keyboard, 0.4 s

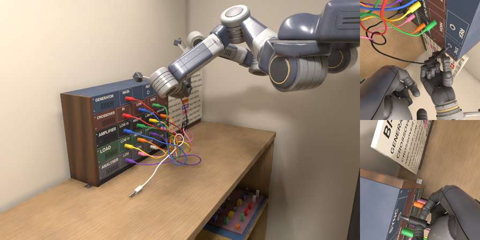R -59 226 1171, -75 61 -26, 36 71 61, 2, tips 18 34 106, 18 57 107, 7 45 63, -10 43 56, -22 42 50. L 3 145 1056, 32 -42 85, 1 -89 -45, 11, tips 17 -28 106, 18 -66 108, 6 -44 74, -10 -41 65, -21 -40 59. Base. Camera 1311, 0 28 96, 100 1 0

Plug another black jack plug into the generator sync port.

R> a8 f1 w4 x2
